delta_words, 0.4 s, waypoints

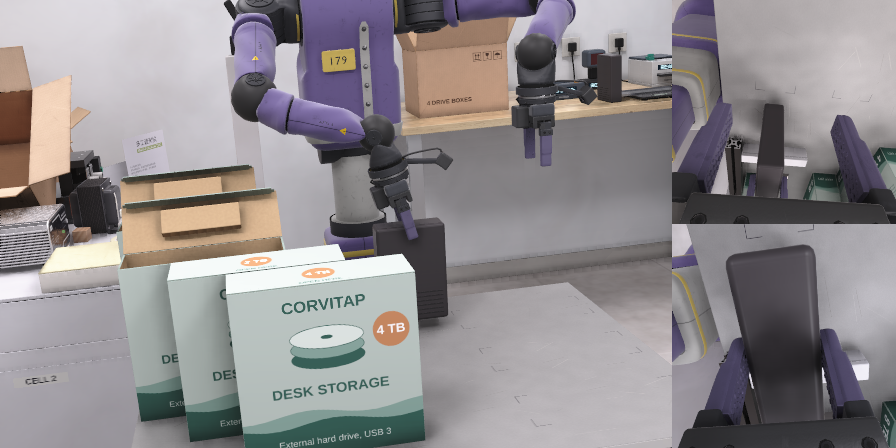R 94 395 1427, 25 97 4, 12 1 -99, 46. L 330 291 1458, 0 100 0, 12 0 -99, 68. Camera 580, -2 26 97, 100 8 0

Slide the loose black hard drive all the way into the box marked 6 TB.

R right 1 up 39 tipaway 0 close 10 L away 1 tipaway 0
